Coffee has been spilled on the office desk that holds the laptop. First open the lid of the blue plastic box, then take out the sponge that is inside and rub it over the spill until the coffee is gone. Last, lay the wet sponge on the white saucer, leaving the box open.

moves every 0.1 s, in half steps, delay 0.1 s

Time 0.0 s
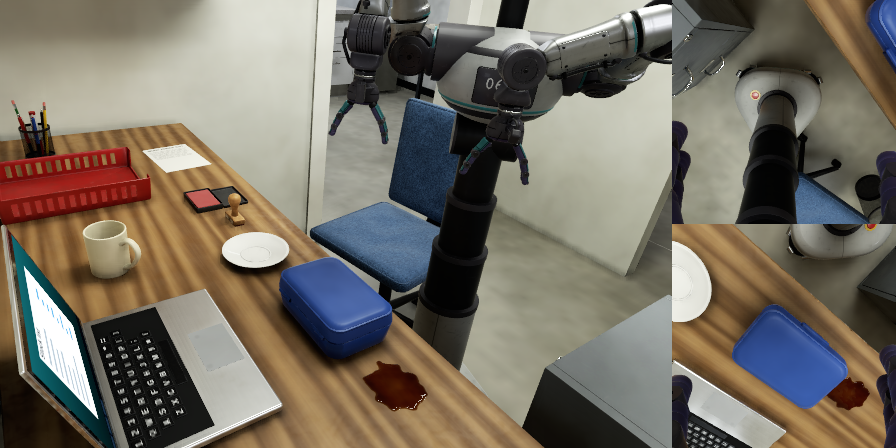C529 R515569465500600500598500480083t500450596i508549597m492549597e526480494 L570572437500600500402500520083t500550596i508451597m492451597e623510436

hold
R501502496498508502500 L512500502
R504508489496518501500 L532500502
R508516479491534503500 L548498503
R510524469485550505500 L556498504
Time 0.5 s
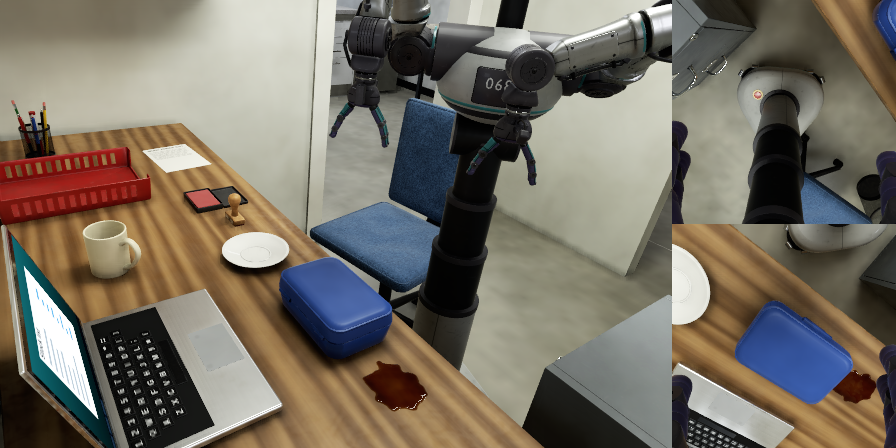C529 R515570463499600498596500471083t500450596i508549597m492549597e526480492 L575572437500600500402500520083t500550596i508451597m492451597e626510436

R511530463481564503500 L552500503
R514534458478576498500 L542500503
R518536458475580493500 L526500501
R519536463473580489500 L510500500
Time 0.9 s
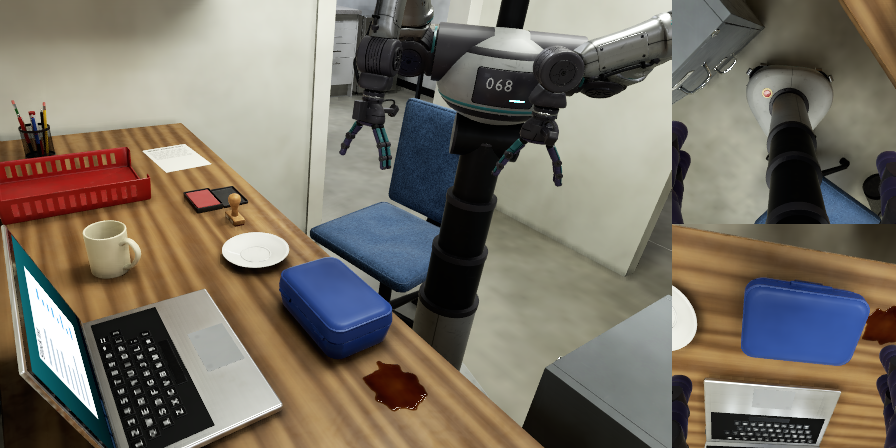C529 R518577454494599485569493428083t500450596i508549597m492549597e530483482 L585572437500600500402500520083t500550596i508451597m492451597e636509437

R520536467472580485500
R524538468472578485500
R527538472473578483500
R529538477471578479500e443552467
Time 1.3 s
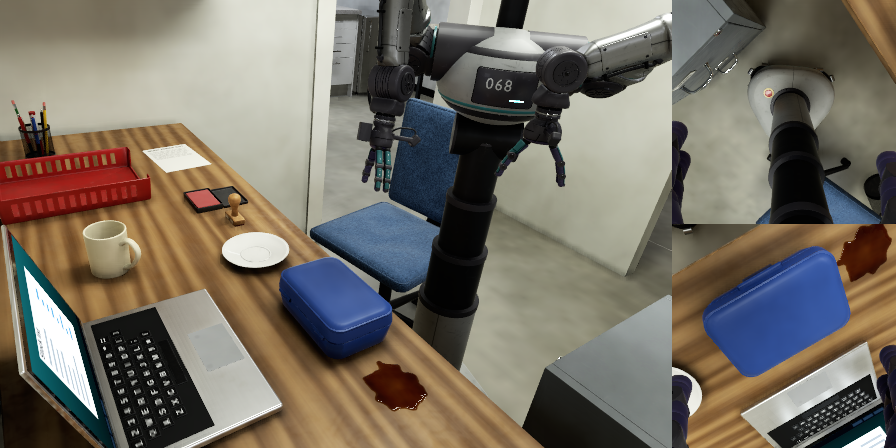C529 R523586446490595470514471405083t500450596i508549597m492549597e526490473 L586572437500600500402500520083t500550596i508451597m492451597e638509437

R528536481470576476500e432564470
R527536486470574476500
R528536493468572474500
R527536497464572471500
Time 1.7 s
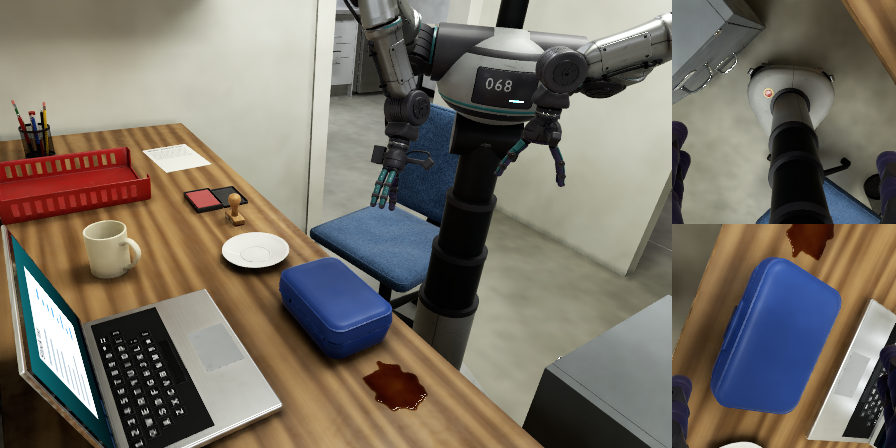C529 R529594442485589456456454423083t500450596i508549597m492549597e513503465 L586572437500600500402500520083t500550596i508451597m492451597e637509437

R526534503463572469500
R525534507463570467500
R524534504462568465500
R522532500460566464500
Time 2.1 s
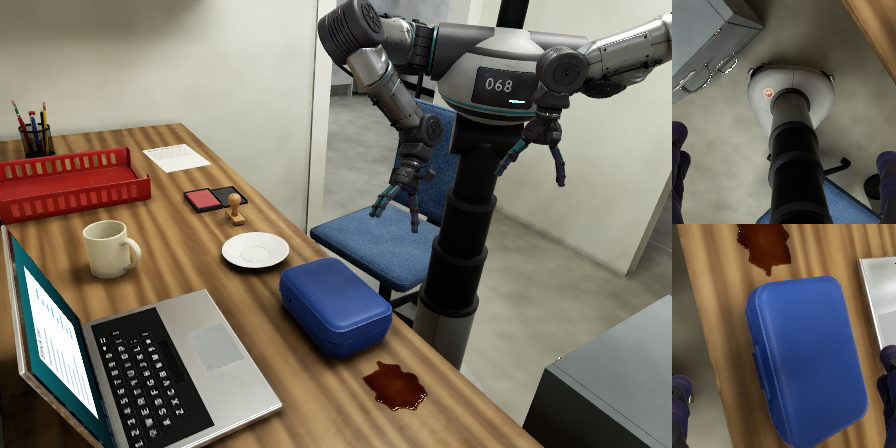C529 R534602443477579443415456472083t500450596i508549597m492549597e507524459 L586572437500600500402500520083t500550596i508451597m492451597e637509437

R521530498457564466500
R521528496455562466500
R521526496457556468500
R516522499462546473500
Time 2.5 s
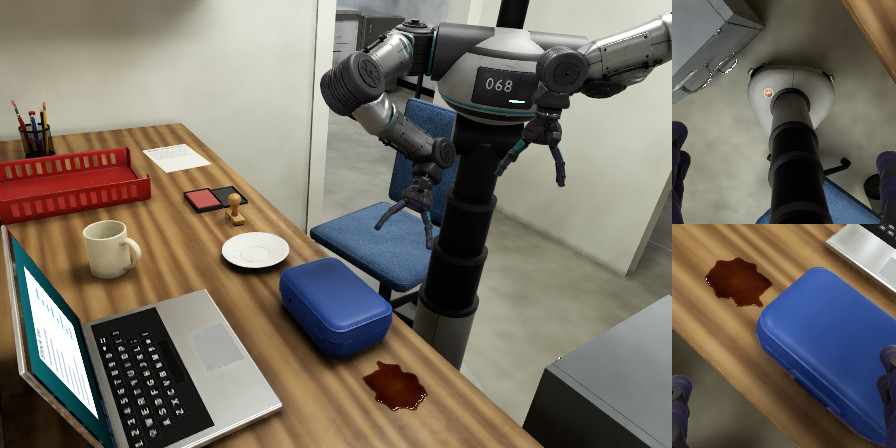C529 R539608442466566433406480527083t500450596i508549597m492549597e509545457 L586572437500600500402500520083t500550596i508451597m492451597e637509437

R512514500471532481500
R508508499482520489500
R504506499491512494500
hold
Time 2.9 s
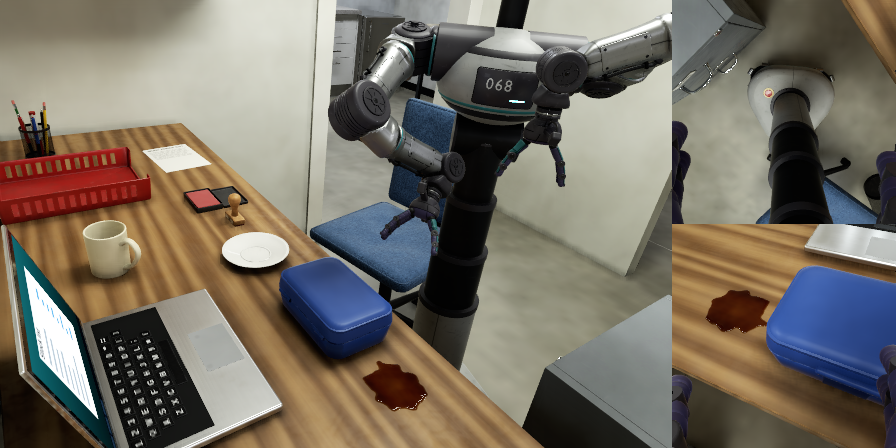C529 R541611441459558429413499550083t500450596i508549597m492549597e513556458 L586572437500600500402500520083t500550596i508451597m492451597e637509437

hold
hold
R500504500 L500504500
R500518500e498520502 L500518500e500518500
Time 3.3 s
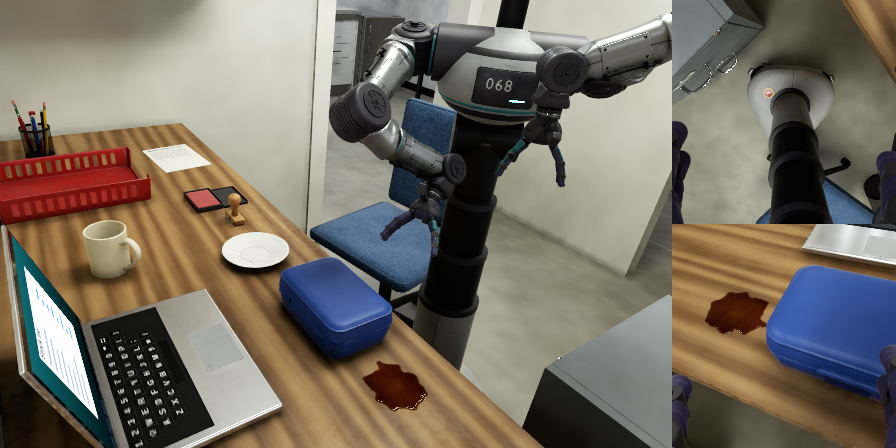C529 R541611441458557430414499551083t500450596i508549597m492549597e514557458 L586573437500600500402500520083t500550596i508451597m492451597e637509437

R500534500e498538502 L500536502e500536500
R500546500e500546500 L502546502e500546500
R500550500e502548500 L500550500e500546498
R502548502e502546500 L500548500e498546498
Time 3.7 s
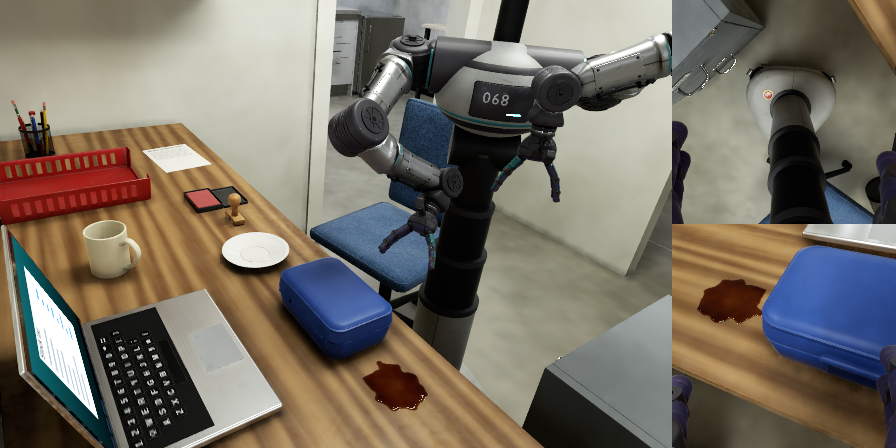C529 R541620441458557430414499551083t500450596i508549597m492549597e514564458 L586581437500600500402500520083t500550596i508451597m492451597e637515437

R500540502e500542500 L500540500e500540500
R500526500e496532499 L500526500e504534503
R500510500
hold
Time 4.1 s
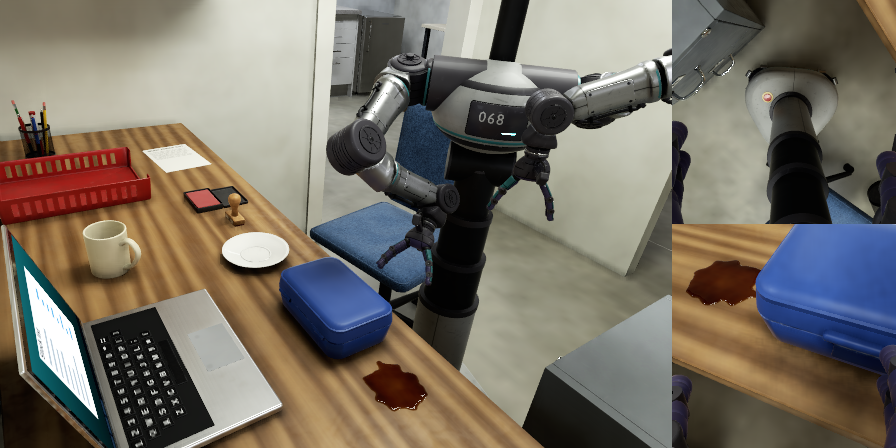C529 R541627441458558430414499550083t500450596i508549597m492549597e514573458 L586589437500600500402500520083t500550596i508451597m492451597e637525437

hold
hold
hold
R501516496498500498500
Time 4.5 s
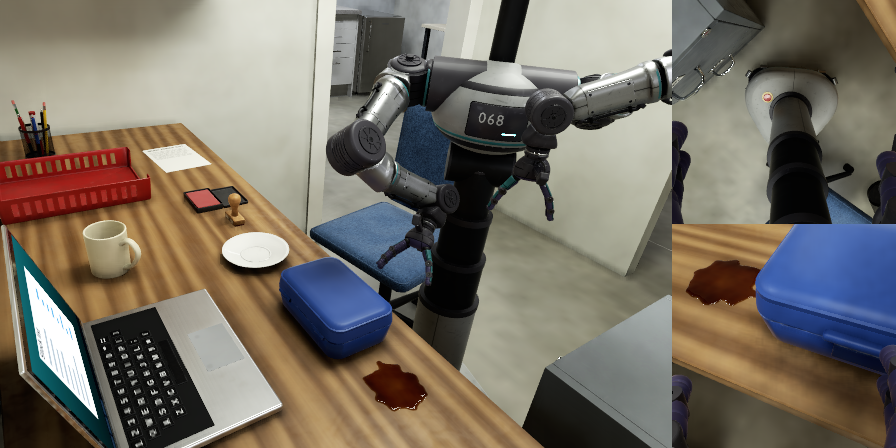C529 R541627441458557430414499550083t500450596i508549597m492549597e513574458 L586588437500600500402500520083t500550596i508451597m492451597e637525437

R499536494
R495550493
R489554492500502500500
R483550491
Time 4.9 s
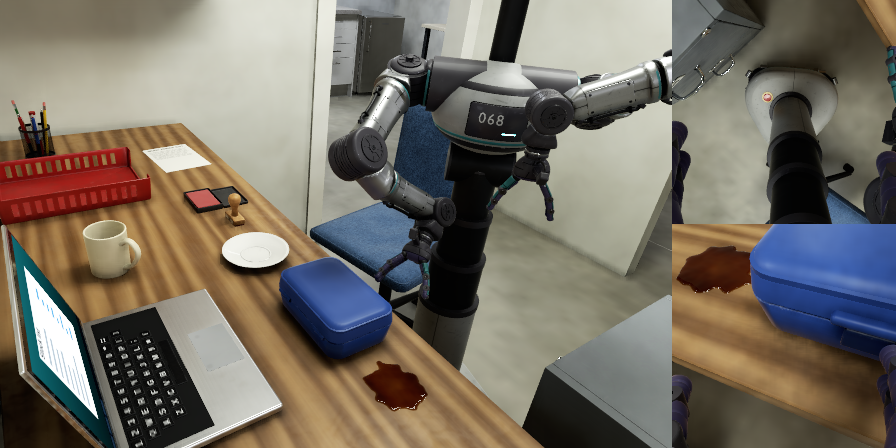C529 R540636440459557429414501551083t500450596i508549597m492549597e515577459 L586589437500600500402500520083t500550596i508451597m492451597e637525437

R482540489500500500500
R480524488
R480512488
R486500489
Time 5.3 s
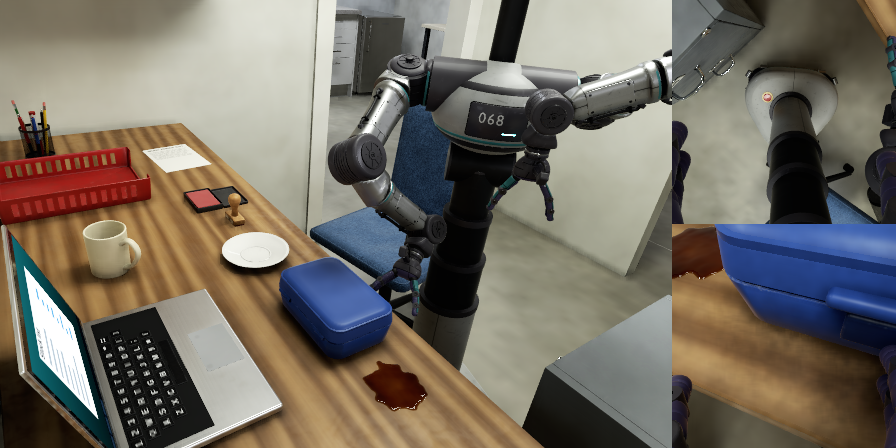C529 R536643437458557429414501551083t500450596i508549597m492549597e515580461 L586589437500600500402500520083t500550596i508451597m492451597e637525437

R493492495
R498486500
R500478500
R498470498
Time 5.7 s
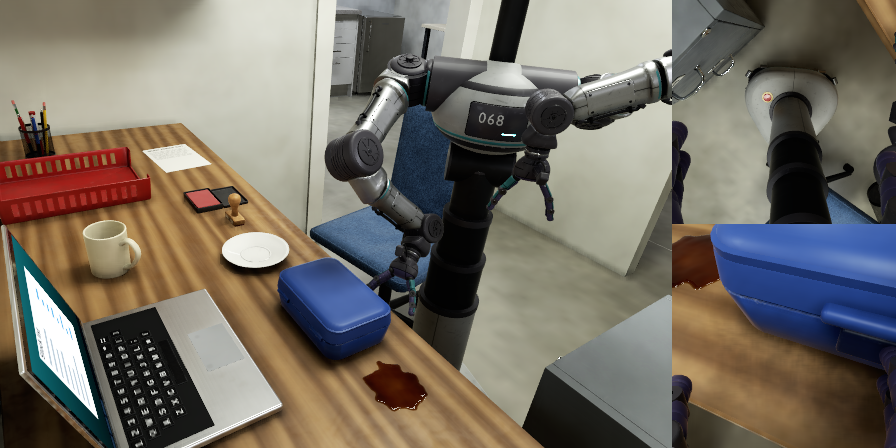C529 R535641436458557429414501551083t500450596i508549597m492549597e513578461 L586589437500600500402500520083t500550596i508451597m492451597e637525437

R496466497
R493458495
R487448492
R482440489
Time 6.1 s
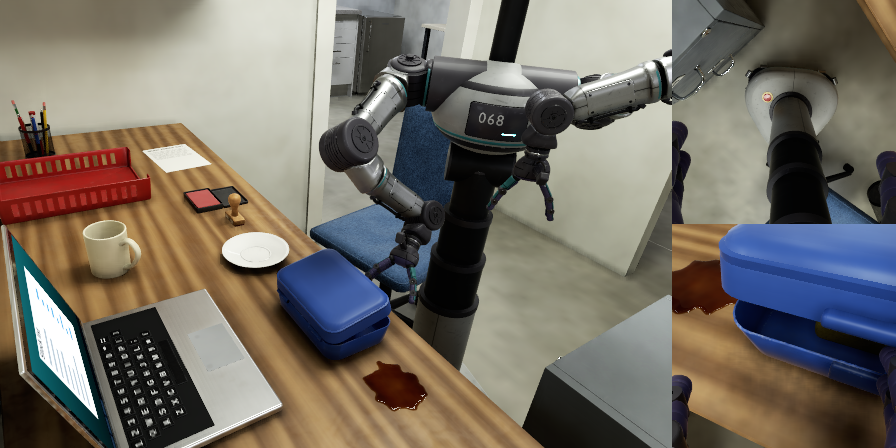C529 R534633435458557429414501551083t500450596i508549597m492549597e510573460 L586589437500600500402500520083t500550596i508451597m492451597e637525437

R475436483
R467436478
R462440475i500501500
R456446472
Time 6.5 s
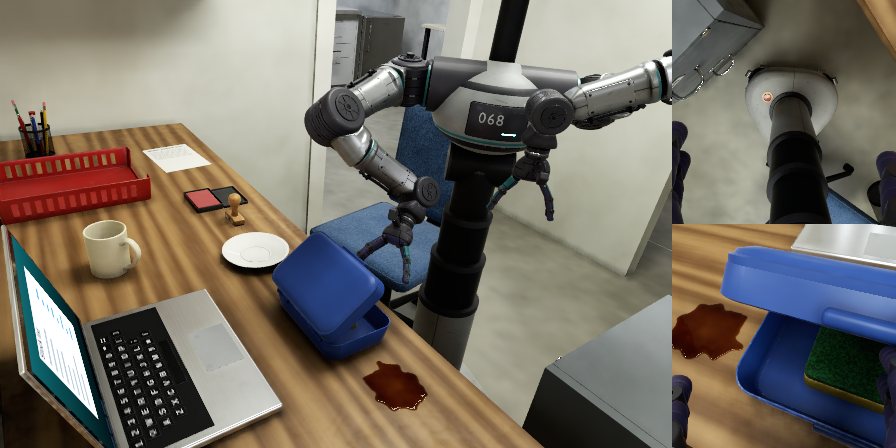C529 R527619431458557429414501551083t500450596i508549597m492549597e503561461 L586589437500600500402500520083t500550596i508451597m492451597e637525437

R451452469
R449460467
R447468464i500499500
R451476467
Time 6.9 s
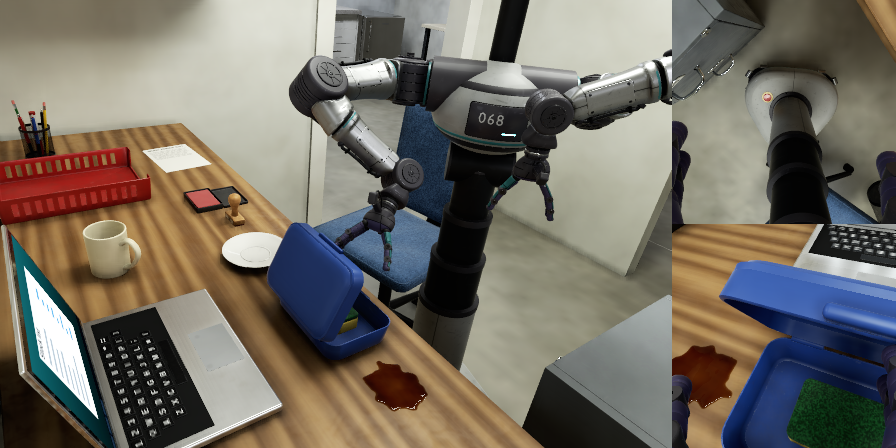C529 R517609424458557429414501551083t500450596i508550597m492549597e495550468 L586589437500600500402500520083t500550596i508451597m492451597e637525437

R456482472
R467490478
R478496486
R489498494 L502500500
